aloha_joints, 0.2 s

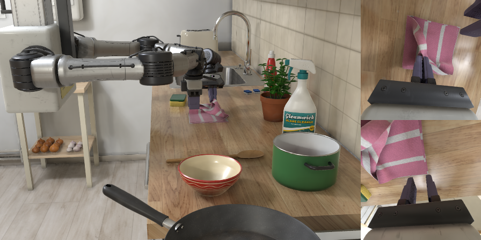R joints 92 10 -96 81 93 -84 70, 546 31 979, 0 0 -100, 3 -100 0, 25. L joints 83 34 -87 75 110 -66 -53, 632 136 972, 1 -53 -85, -100 -3 0, 2. Torso joints 399. Base. Camera 439 -1446 1415, 4 95 -32, 100 -4 -2
[1.448, 0.595, -1.527, 1.315, 1.920, -1.157, -0.929, 0.02, 1.597, 0.168, -1.680, 1.419, 1.615, -1.473, 1.216, 0.27, 0.399, 0.000, 0.000, 0.000]

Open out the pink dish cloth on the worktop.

[1.448, 0.596, -1.527, 1.317, 1.920, -1.157, -0.928, 0.02, 1.534, 0.139, -1.702, 1.358, 1.567, -1.432, 1.181, 0.27, 0.399, 0.000, 0.000, 0.000]
